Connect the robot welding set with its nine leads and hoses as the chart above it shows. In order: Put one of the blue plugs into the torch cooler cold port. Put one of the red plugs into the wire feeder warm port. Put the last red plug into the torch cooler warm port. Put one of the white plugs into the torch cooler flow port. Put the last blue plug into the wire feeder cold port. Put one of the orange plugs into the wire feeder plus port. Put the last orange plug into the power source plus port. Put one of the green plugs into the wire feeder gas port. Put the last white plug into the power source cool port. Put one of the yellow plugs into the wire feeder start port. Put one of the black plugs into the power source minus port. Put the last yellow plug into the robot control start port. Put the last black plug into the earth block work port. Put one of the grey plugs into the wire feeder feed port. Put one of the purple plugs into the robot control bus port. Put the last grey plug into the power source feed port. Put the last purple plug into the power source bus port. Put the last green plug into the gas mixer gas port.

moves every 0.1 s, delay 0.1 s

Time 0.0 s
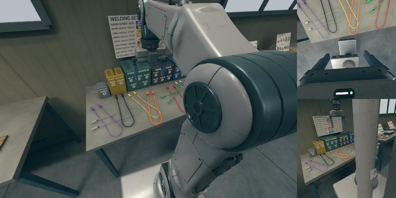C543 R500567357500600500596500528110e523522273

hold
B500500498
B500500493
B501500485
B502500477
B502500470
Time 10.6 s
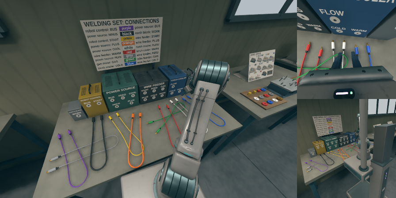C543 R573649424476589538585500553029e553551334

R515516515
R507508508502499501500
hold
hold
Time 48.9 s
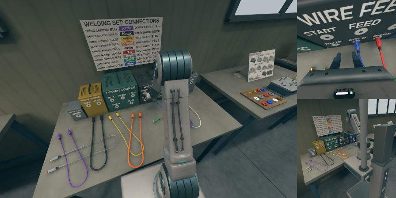C543 R502654411488587548597500524035e515538324

R459505467499509500500
R459505467499508500500
R459505467500508500500
R462505468500508500500
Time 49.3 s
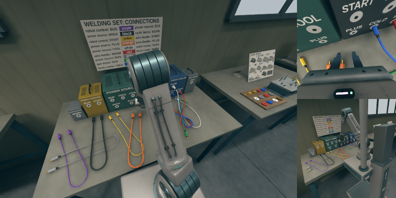C543 R485655398493587549599501512035e498536314

R463505470500508499500
R467504474500507499500
R474503480500505500500
R485502488500503500500
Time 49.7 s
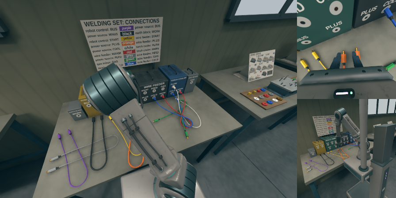C543 R471657386499587550600500501035e477539300

R494501495
hold
R500500500
hold
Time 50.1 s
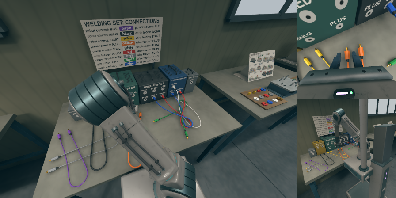C543 R468657384500587550600500499035e472541295

R500504500
R501512500
R502519500
R501521500
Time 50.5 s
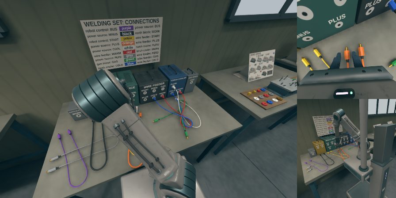C543 R468662384500587550600500499035e473542300

R500519500
R500517500
R500513500
hold
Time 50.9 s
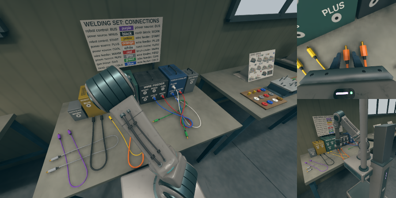C543 R468668384500587550600500499035e474544306

hold
hold
R501500500500499500465
hold
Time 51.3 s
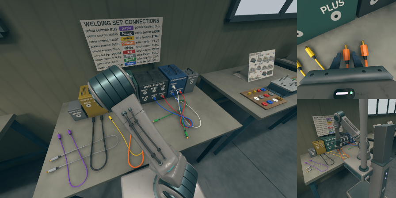C543 R468669384500587550600500500035e475544307

hold
hold
hold
hold
R506490505500498500500
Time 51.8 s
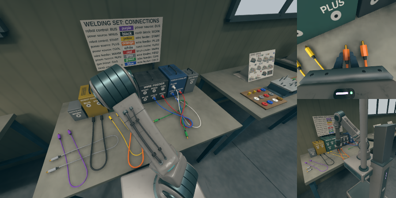C543 R468669384500587550600500500020e475544308

R514480511500496500500
R525473518500492501500
R531473522500490500500
R532482524500490500500
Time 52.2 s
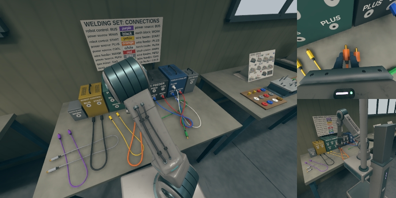C543 R475661389496587550600500508020e484539309

R529493522500490500500
R529499523500490500500
R530500524500490500500
R531503523500489500500
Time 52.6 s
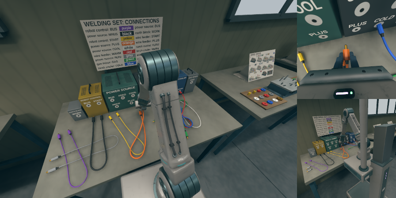C543 R488658398489587548597500523020e504536318

R524504522501491501500
R515503520501495501500
R506501513500498500500
hold
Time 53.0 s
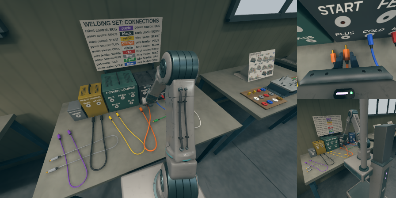C543 R496660407483586547595500533020e520539326

hold
R501500499500500500500
R500500500
hold
R498500504
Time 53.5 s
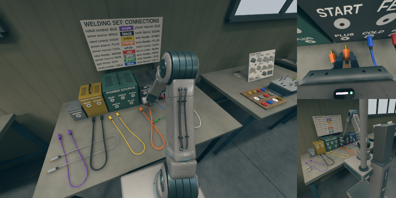C543 R496660408483587547594500533020e520540327

R496500510
R495500514
R495499513
R496499511
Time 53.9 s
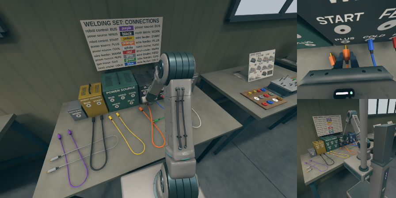C543 R495660412483587547594500533020e518541329

R496499510
R497500511
R496500513
R496500513
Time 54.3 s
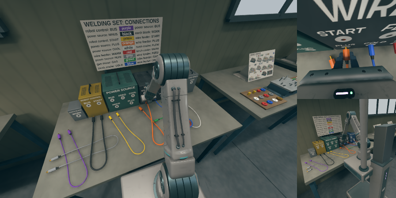C543 R493660415483587547594500533020e516543331

R495500516
R495500514
R496499513
hold
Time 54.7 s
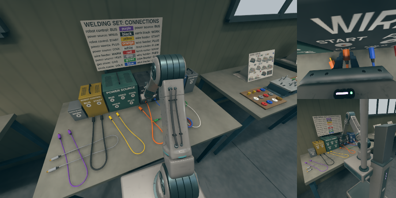C542 R492660418484588545594500533021e513544333

hold
R499499506
R501499500
R501499499
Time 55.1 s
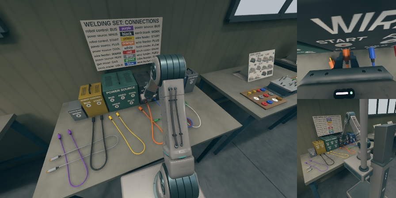C543 R493660416484587546594500533020e515543331

hold
hold
R500499500501500500514
hold
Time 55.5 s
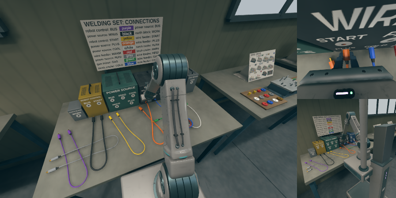C543 R493660416484587547594500533025e515543331

hold
hold
R501495497
R502485492
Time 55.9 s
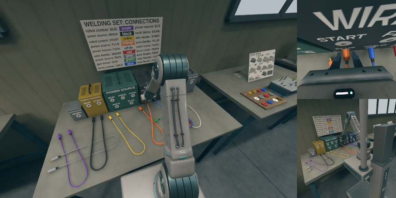C543 R493660416484587547594500533034e516543331

R497480486498497500500
R488482481496492499500
R480493479494488497500
R477506479494487497500
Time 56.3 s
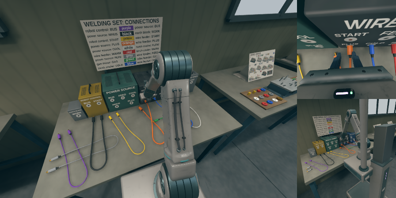C543 R490653410481588543592500540034e515539325

R479512482495489497500
R485511487496492498500
R491506492497495499500
hold
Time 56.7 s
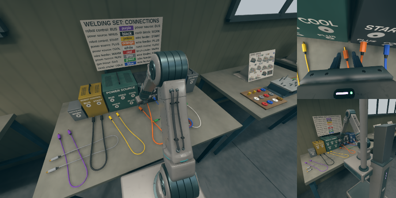C543 R483657404479592534585500553034e512539325

hold
hold
hold
R500505500503498501500
R500509500505495503500
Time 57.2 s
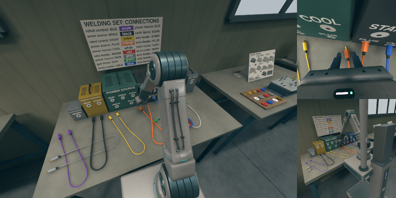C543 R482657403478592533584500554034e513539326

R501513500506494504500
R502513501507494505500
R501516500
R501517500502498502500
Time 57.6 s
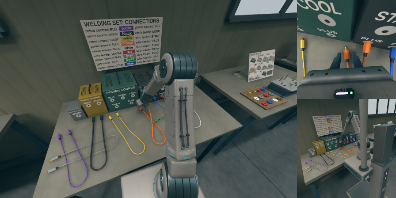C543 R482662403472588539580500560034e523542330

R498518500
R500517500
R501510500
R500503500
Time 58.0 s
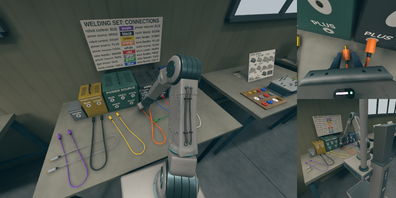C543 R482669403469587539579500561034e528547336

hold
R500500500500500500465
hold
hold
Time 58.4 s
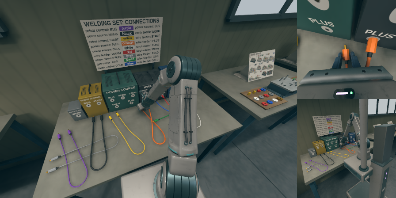C543 R483670403469587540579500561020e528547336

hold
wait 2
R495489497500503500500
R490478494500507500500
R483472490500510499500
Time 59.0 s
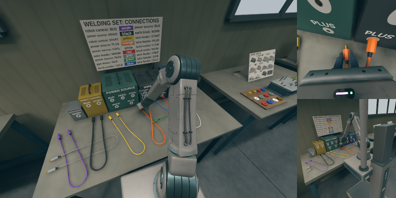C543 R481667402470586540581500559020e527546335

R479473487499513499500
R476483486499515500500
R476495486500515500500
R482504493500512500500
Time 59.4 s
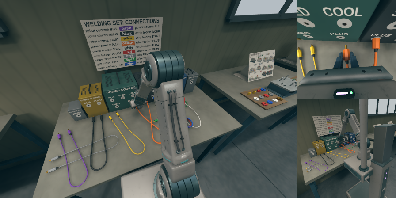C543 R473658398478587545590500543020e509538323

R487504502500507500500
R494502504500503500500
R498501502
hold
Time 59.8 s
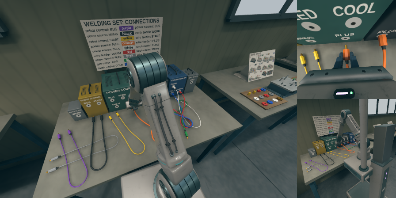C543 R468660397483587547594500534020e497539319

hold
R498500506
R496500512
R495501514
